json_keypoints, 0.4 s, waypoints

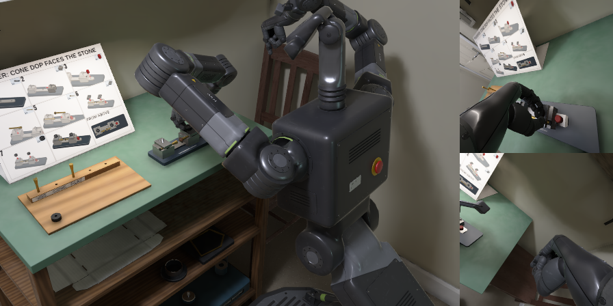R 431 -235 255, 0 0 -100, 100 0 0, 0, tips 22 44 80, 18 48 125, 6 44 75, -10 40 66, -22 38 59. L 501 65 73, -1 0 -100, -80 -60 0, 17, tips 15 -29 124, 24 -62 126, 6 -62 125, -10 -40 61, -21 -40 55. Camera -457 897 810, 57 -61 -55, -72 -69 2
{"right": {"points": [430.9, -234.4, 374.5, 421.0, -234.9, 254.5, 441.0, -234.9, 254.6], "thumb": [21.6, 44.0, 80.3], "index": [17.7, 47.8, 124.6], "middle": [6.2, 43.8, 74.6], "ring": [-10.2, 39.9, 66.0], "little": [-22.4, 38.3, 59.3]}, "left": {"points": [501.4, 65.3, 193.4, 485.9, 54.1, 73.5, 515.8, 76.7, 73.4], "thumb": [15.3, -29.2, 124.3], "index": [23.9, -61.7, 125.7], "middle": [6.0, -61.7, 125.2], "ring": [-9.7, -40.1, 60.5], "little": [-21.2, -39.7, 54.7]}}

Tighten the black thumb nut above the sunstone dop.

{"right": {"points": [431.2, -234.5, 373.7, 421.2, -235.0, 253.7, 441.2, -235.0, 253.7], "thumb": [21.4, 44.1, 80.7], "index": [17.2, 48.4, 124.4], "middle": [6.4, 43.3, 75.0], "ring": [-10.2, 39.9, 66.7], "little": [-22.4, 38.4, 59.2]}, "left": {"points": [501.8, 65.6, 192.8, 490.1, 68.6, 72.9, 511.7, 62.7, 72.7], "thumb": [16.3, -43.1, 120.2], "index": [22.4, -53.4, 123.5], "middle": [6.0, -55.9, 123.0], "ring": [-9.7, -41.1, 57.5], "little": [-21.2, -40.7, 52.7]}}
